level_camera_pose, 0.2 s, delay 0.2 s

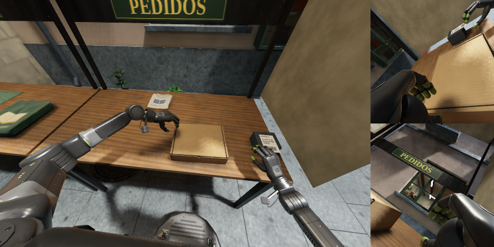R 340 548 323, -22 45 86, -15 -89 42, 39, tips 15 20 124, 21 74 126, 4 74 125, -12 74 122, -27 76 110. L -74 515 462, 27 95 12, -89 30 -35, 39, tips 15 -20 125, 21 -74 126, 4 -74 125, -12 -75 121, -27 -77 109. Base. Camera 1463, 0 72 70, 100 0 0
R585637331478545586485411542039t500500500i500500500m500500500r500500500l500500500 L482629366527595512411530465039t500500500i500500500m500500500r500500500l500500500 B500500500

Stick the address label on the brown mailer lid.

R601639326497536593497407536039 L484625366507600502406507466039i500500499
